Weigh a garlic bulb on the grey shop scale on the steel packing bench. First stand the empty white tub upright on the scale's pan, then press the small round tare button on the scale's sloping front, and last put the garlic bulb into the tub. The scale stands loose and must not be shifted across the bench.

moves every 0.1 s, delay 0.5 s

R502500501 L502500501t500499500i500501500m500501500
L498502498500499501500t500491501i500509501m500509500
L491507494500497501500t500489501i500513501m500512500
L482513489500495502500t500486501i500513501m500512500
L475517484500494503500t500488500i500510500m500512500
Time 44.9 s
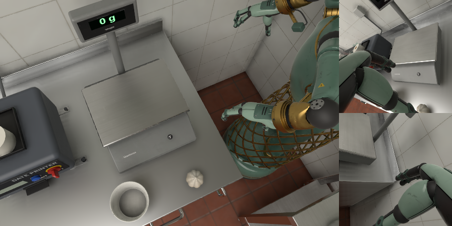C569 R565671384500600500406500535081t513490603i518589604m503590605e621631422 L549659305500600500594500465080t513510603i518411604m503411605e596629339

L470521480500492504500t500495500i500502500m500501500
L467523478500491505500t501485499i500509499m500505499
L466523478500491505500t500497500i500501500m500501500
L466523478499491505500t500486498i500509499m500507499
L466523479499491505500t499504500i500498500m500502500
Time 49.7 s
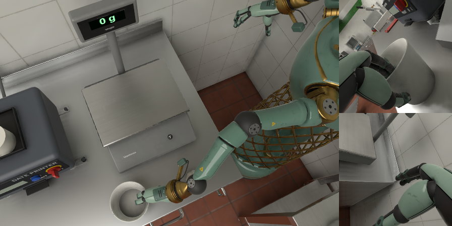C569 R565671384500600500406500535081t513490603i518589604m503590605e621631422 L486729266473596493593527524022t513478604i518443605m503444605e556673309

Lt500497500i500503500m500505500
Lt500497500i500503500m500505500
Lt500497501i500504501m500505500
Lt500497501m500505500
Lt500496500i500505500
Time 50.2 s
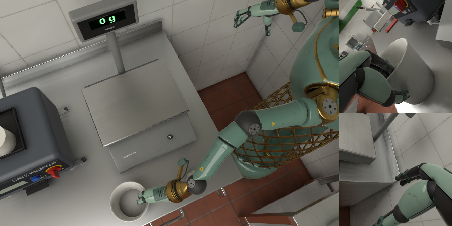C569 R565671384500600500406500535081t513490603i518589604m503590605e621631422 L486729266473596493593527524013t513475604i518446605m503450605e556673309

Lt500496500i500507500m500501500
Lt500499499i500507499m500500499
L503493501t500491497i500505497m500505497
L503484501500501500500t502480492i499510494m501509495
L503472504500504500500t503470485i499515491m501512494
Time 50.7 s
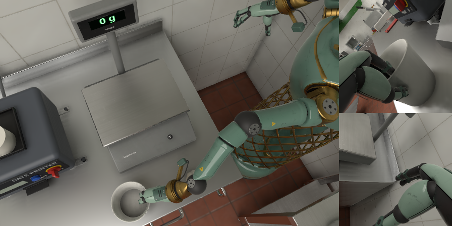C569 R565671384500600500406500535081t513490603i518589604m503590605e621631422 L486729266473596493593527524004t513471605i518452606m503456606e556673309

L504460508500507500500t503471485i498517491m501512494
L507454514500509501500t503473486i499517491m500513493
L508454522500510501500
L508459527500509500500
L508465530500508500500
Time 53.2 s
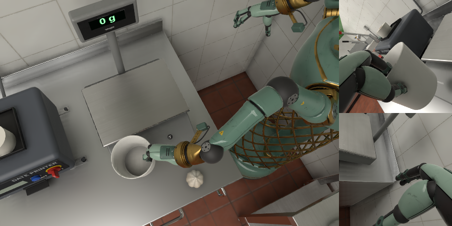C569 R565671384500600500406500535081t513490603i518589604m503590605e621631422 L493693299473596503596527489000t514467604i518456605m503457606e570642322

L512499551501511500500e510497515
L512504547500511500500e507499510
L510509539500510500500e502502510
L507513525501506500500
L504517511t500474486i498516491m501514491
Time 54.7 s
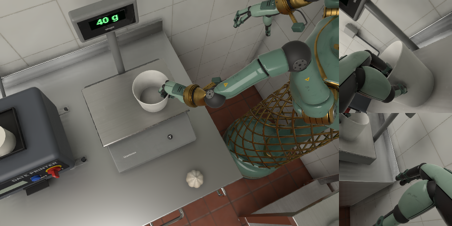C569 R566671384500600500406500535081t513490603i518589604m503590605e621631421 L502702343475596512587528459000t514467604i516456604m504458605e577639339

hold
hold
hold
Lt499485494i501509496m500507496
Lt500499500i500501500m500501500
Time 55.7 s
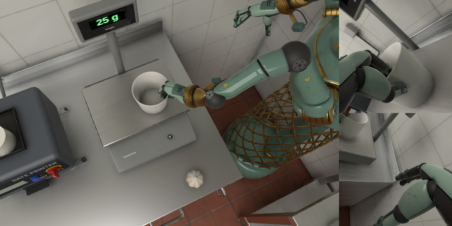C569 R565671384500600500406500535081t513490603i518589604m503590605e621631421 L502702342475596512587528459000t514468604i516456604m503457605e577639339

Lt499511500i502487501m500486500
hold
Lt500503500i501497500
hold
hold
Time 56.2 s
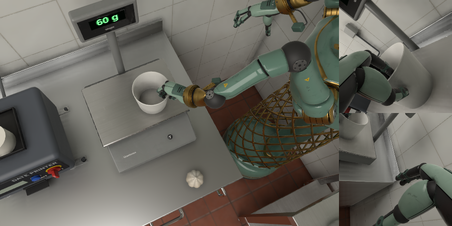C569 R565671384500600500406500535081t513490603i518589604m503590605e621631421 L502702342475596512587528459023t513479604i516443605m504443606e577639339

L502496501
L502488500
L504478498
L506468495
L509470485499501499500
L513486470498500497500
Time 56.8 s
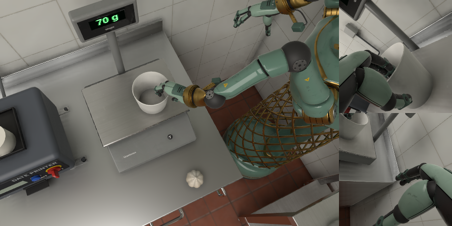C569 R565671384500600500406500535081t513490603i518589604m503590605e621631421 L502702342475596512587528459033t513484604i517438605m504438605e578639339

L514501459498500495500
L514508456498500495500
L514515457497500495500
L514523462497500495500
L512530469497500495500
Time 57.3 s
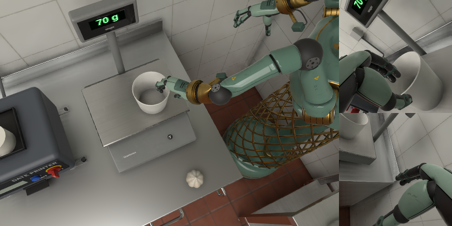C569 R566671384500600500406500535081t513490603i518589604m503590605e621631421 L506689335477597511587525458033t513484604i517438605m504438605e583634335

L510537477497500495500
L507540484497500495500
L505539490497500496500
L504533494498499497500
L504523496
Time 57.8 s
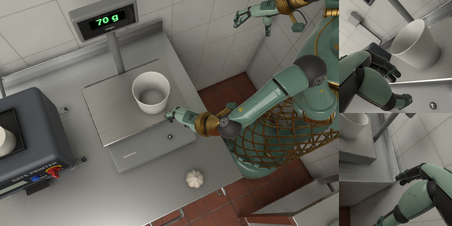C569 R565671384500600500406500535081t513490603i518589604m503590605e621631422 L513699312486599507589515457033t513484604i517438605m504438605e579635323

L503513498499500499500
hold
hold
hold
hold
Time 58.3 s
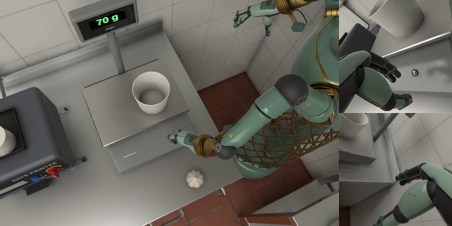C569 R565671384500600500406500535081t513490603i518589604m503590605e621631422 L515718306493600504590508457033t513484604i517438605m504438605e571641317

hold
hold
L501500501
hold
hold
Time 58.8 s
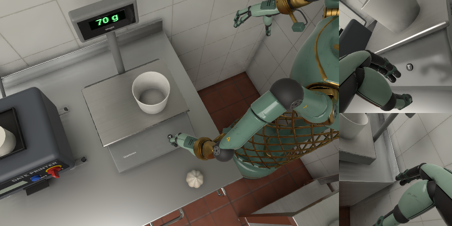C569 R565671384500600500406500535081t513490603i518589604m503590605e621631422 L515720306494600503590507457033t513484604i517438605m504438605e570642317

Lt500496500i501494500m500504500
Lt500488501i500485500m500508501
Lt502478496i500487500m500514494
Lt505472489i500491500m500514494
Lt505472486i500495500m501514493
Lt505476484i500496500m501512492
Lt504482486i500496500m500512491
Lt503486488i500496500m500511490
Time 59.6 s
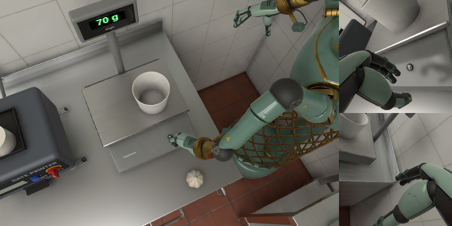C569 R565671384500600500406500535081t513490603i518589604m503590605e621631422 L515720306494600503590507457029t513477605i518428605m504443606e570642317

Lt502491493i500497500m499510490
Li500498500m501508490
Lm500504492
Lm501502494
L502501501m500500495
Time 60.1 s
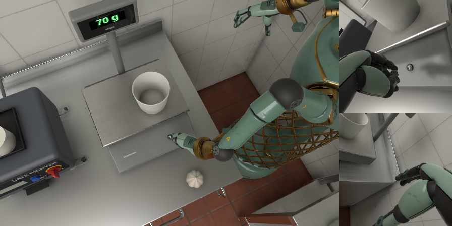C569 R565671384500600500406500535081t513490603i518589604m503590605e621631422 L515720306494600503590507457000t520440586i518420605m504464593e570642317

L502506503m500500495e497503495
L502511505m500500495e496506494
L501514506m500499495e493509497
L501516507m500499495
L501513507m500499496
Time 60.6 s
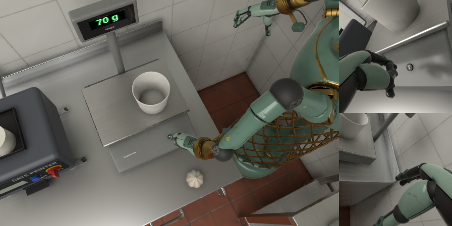C569 R565671384500600500406500535081t513490603i518589604m503590605e621631422 L515720306494600503590507457000t522434581i518417605m505474579e570642317

L500508506m500499497
L500506504
L501505503
hold
L501502502
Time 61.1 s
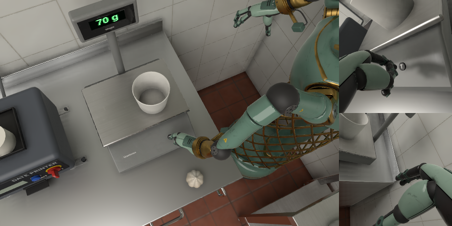C569 R565671384500600500406500535081t513490603i518589604m503590605e621631422 L515727309494600503590507457000t522434581i518417605m505473571e568645315

Li502502501
hold
L501501501t497514512i501520500m500492518
L503494498t492550523i501514499m499457536
L505485494499500498500t492567522i500502500m499449532
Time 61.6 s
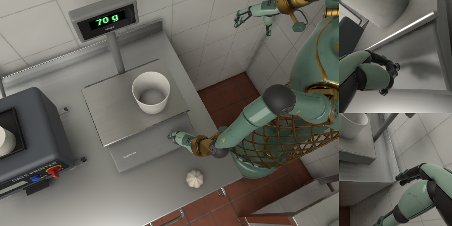C569 R566671384500600500406500535081t513490603i518589604m503590605e621631422 L514729310493600503590507457000t522434581i517416605m505472569e567647315

L508476486499500497500t494557512i500487500
L513473476498500497500t497535501i500487500m500479502
L517484466498500497500i500491499m500488500
L519497460498500496500i500495499
L517504460498500496500
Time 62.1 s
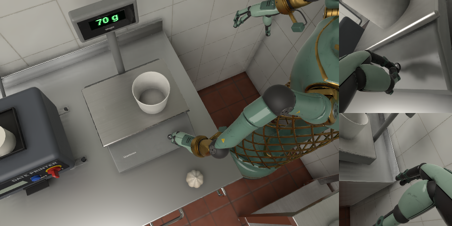C569 R565671384500600500406500535081t513490603i518589604m503590605e621631422 L514728309494600503590507457006t517460599i518431605m503450598e568645315

L514506466498500497500
L511505476
L509503485499500499500
L506500494
L503499499
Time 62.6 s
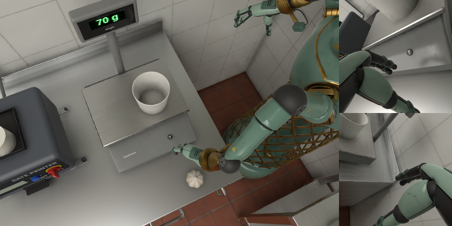C569 R566671384500600500406500535081t513490603i518589604m503590605e621631422 L523720290501600500590499457080t513507604i518415605m504414605e571643309

hold
hold
L501507501t500497500i500503500m500503500
L501515501t500494501i500505501m500502500
L501522500t500498500i500502500m500503500
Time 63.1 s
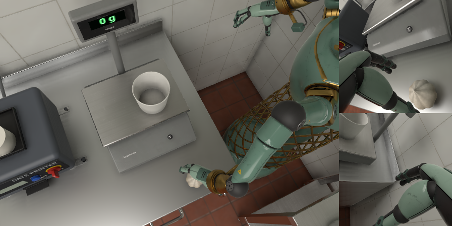C569 R566671384500600500406500535081t513490603i518589604m503590605e621631422 L526722282503600499590497457080t513507604i518414605m504414605e571645305

L501527500m500501500
L502528501e494516487
L502526501e496516487
L502519501
L502512501
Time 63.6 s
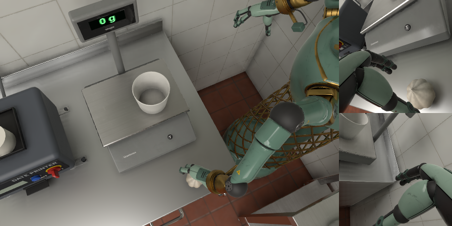C569 R565671384500600500406500535081t513490603i518589604m503590605e621631422 L526726282503600499590497457074t513503605i518418606m504416605e569648302

L502506501
hold
hold
Lt500496500i500505500m500504500
Lt500488500i500513500m500512500
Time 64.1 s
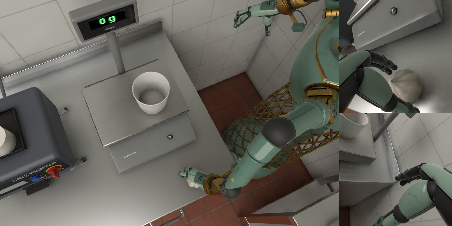C569 R565671384500600500406500535081t513490603i518589604m503590605e621631422 L526741282503600499590497457074t513504604i518417605m504417605e567655297

Lt500488500i500512500m500512500
Lt500489500i500512500m500512500
Lt499500500i500501500m500501500
Lt500493500i500505500m500499500
Lt501485499i499509499m500501499
Lt502480498i499512499m500504499
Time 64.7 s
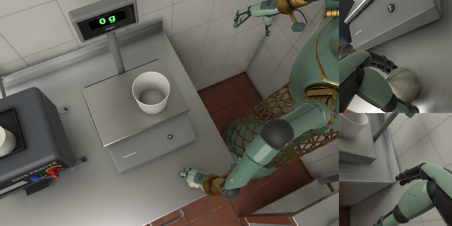C569 R565671384500600500406500535081t513490603i518589604m503590605e621631422 L526741282503600499590497457059t513497605i518426605m504424605e567656297

hold
Lt502480497i500516498m500507499
L502497501
L502489501
L501480502500500501500
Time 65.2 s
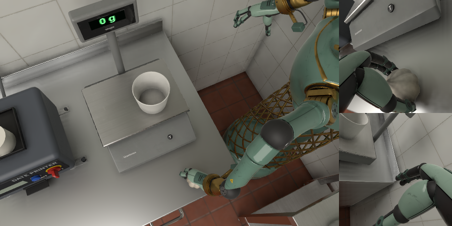C569 R565671384500600500406500535081t513490603i518589604m503590605e621631422 L526741282503600499590497457052t512493605i518429605m504429605e567655297

L500467505
L498457508501500502500
L496453512501500502500
L494452516501500502500
L492453519501500502500e510483520
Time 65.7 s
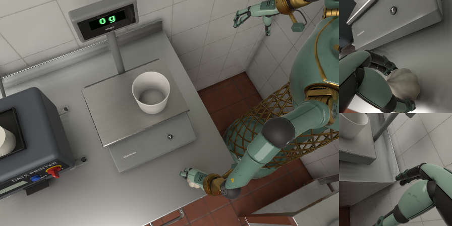C569 R565671384500600500406500535081t513490603i518589604m503590605e621631422 L526737282502600499590497457050t513493604i518430605m504430605e568652299

L491454519501500502500
L490454521502500503500
L489456524502500503500
L487461529501500503500
L484467534501501503500
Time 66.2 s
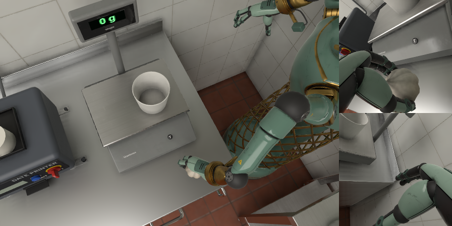C569 R565671384500600500406500535081t513490603i518589604m503590605e621631422 L522711289499600500590501457050t513493604i518430605m504430605e574640311

L481474539502501503500
L479481542502500503500
L478488543502500503500
L478494544502500503500
L478499545502500503500
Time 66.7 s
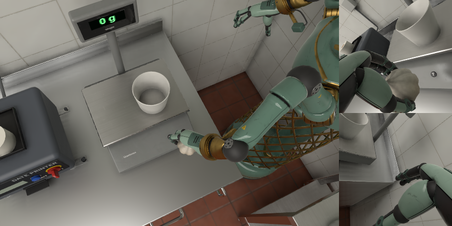C569 R566671384500600500406500535081t513490603i518589604m503590605e621631422 L512687306494600502590507457050t513493604i518430605m504430605e578635324

L478502545501500503500
L479503542501500503500
L481502538502500503500
L487501528
L493501517501500502500
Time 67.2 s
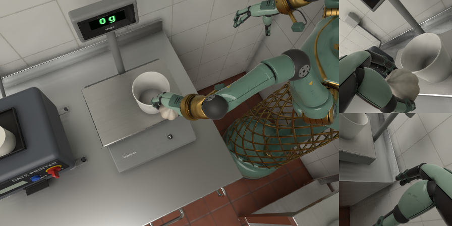C569 R565671384500600500406500535081t513490603i518589604m503590605e621631422 L499683330489599505590512457050t513493604i518430605m504430605e574640335

L497501507
L501500502
hold
hold
hold
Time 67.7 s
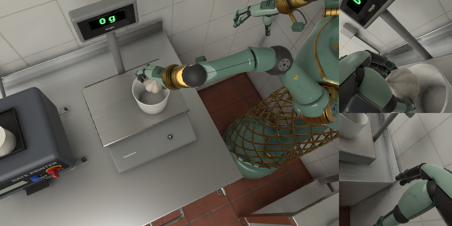C569 R565671384500600500406500535081t513490603i518589604m503590605e621631421 L490684346487599506589515457050t513493604i518430605m504430605e570647341

hold
Lt503479498i499515499
L503500500
hold
L503499500
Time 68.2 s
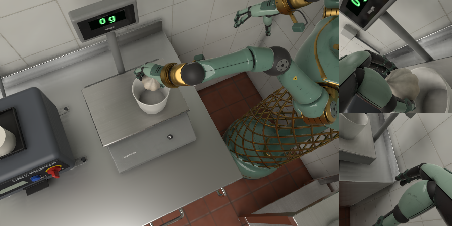C569 R565671384500600500406500535081t513490603i518589604m503590605e621631421 L490684346486599507589516457050t513493604i518430605m504430605e570648341

hold
hold
L503509500499500498500
L503520500498500496500
L503529500497500495500
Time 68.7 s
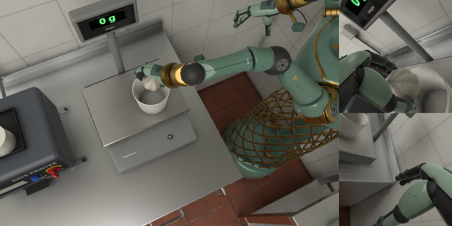C569 R565671384500600500406500535081t513490603i518589604m503590605e621631421 L490684346486599507589516457050t514493605i518430605m503430605e570647341

L504534500496500494500
L504537500496500493500t501479497i499515498
L504536501497500493500
L503530500498500495500
L503523500e493511498
L503516500e495507498
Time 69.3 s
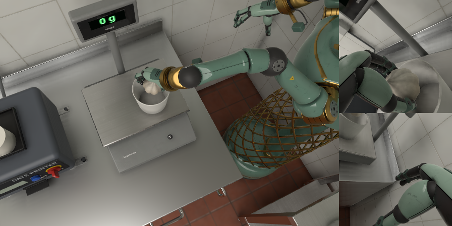C569 R565671384500600500406500535081t513490603i518589604m503590605e621631421 L490696346494600503590507457050t514493605i518430606m503430605e567652343

L503511500e496507498
hold
Lt500479497
hold
L503500500
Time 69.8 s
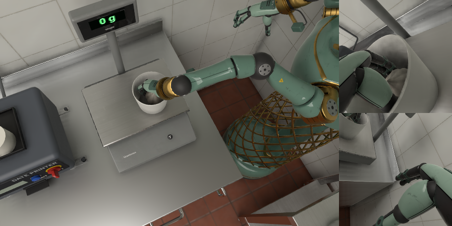C569 R565671384500600500406500535081t513490603i518589604m503590605e621630421 L491711346502600500590498457050t514493605i518430605m503431605e564658343

hold
hold
Lt501484499i500511499m500504500
Lt500495500i500504500m500501500
L503499501t500501500i500499500m500499500
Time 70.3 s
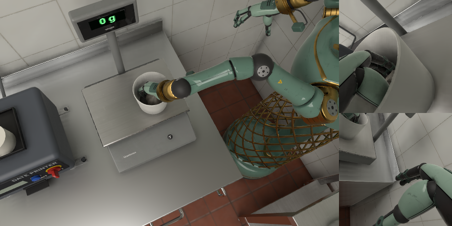C569 R565671384500600500406500535081t513490603i518589604m503590605e621631421 L491713346501600500590499457050t513493605i518430605m503430605e563658343

Lt500502500i500498500m500498500
Lt500503500i500497500m500497500
Lm500497500
L503498500i500498500
L502492500
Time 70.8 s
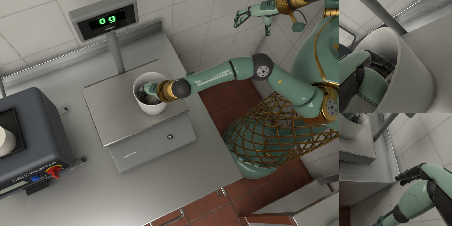C569 R565671384500600500406500535081t513490603i518589604m503590605e621631421 L491713346501600500590499457052t512494605i518429605m503430605e564658343

L502484500
L503479500m500499500
L503474501501500502500t501500500
L502467501502500505500t500499500
L502460501503500507500t500499500
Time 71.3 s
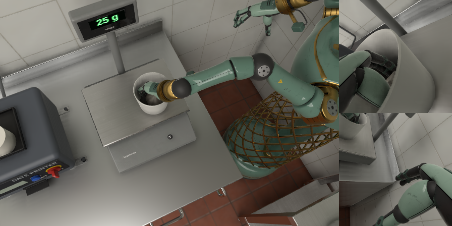C569 R565671384500600500406500535081t513490603i518589604m503590605e621631421 L491711346501600500590499457058t512497605i518426605m503426605e564658343

L505456500504500509500
L510456497504500509500
L522465490503500506500
L533476485
L537485484
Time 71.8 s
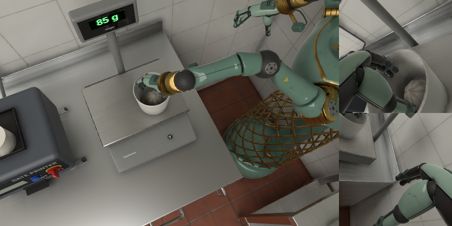C569 R565671384500600500406500535081t513490603i518589604m503590605e621631421 L491692346493600503590507457058t512497605i518426605m503426605e567651342

L535492485e523483500
L526496489
L517497493
L508499497
hold
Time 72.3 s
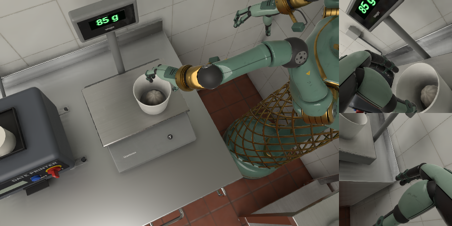C569 R566671384500600500406500535081t513490603i518589604m503590605e621631421 L503678340485599507589516458058t513496605i518425605m503426605e580638343

hold
hold
hold
hold
hold
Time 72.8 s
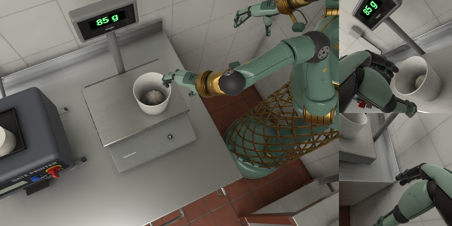C569 R565671384500600500406500535081t513490603i518589604m503590605e621631421 L510676336486599507589516457058t513496605i518425605m503426605e586635343

hold
L502500501
hold
hold
hold
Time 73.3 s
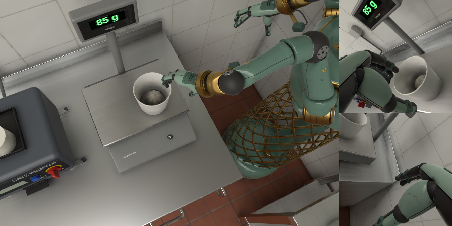C569 R566671384500600500406500535081t513490603i518589604m503590605e621631421 L510676336486599507589515457058t513496605i518425605m503426605e586635343

hold
hold
hold
hold
hold
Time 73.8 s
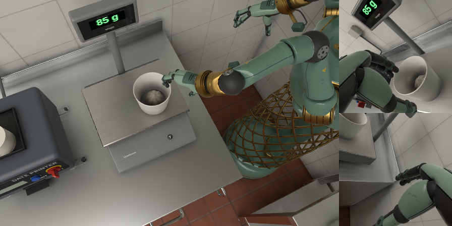C569 R565671384500600500406500535081t513490603i518589604m503590605e621631421 L510676337486599507589515457058t513496605i518425605m503426605e586635343

hold
